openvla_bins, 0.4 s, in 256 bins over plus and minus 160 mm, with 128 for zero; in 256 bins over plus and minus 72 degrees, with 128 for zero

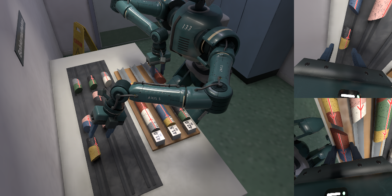R 55 -128 1040, -1 72 69, -92 26 -29, 41. L -176 135 748, -45 76 48, 81 11 58, 56. Base. Camera 732, -1 -72 -70

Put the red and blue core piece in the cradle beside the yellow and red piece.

136 133 127 128 127 127 73 128 128 128 128 128 128 130 128 128 128
